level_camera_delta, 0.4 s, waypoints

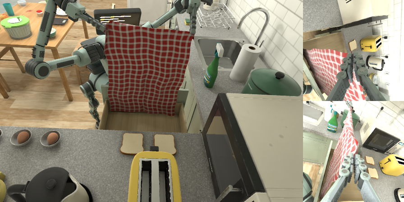R -212 395 878, 87 43 -24, -15 -24 -96, 2. L 225 390 889, 0 64 -77, 0 -77 -64, 3. Camera 1686, 4 70 71, 100 -6 0

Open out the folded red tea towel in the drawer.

R501612381502499509498 L502608380500500500501
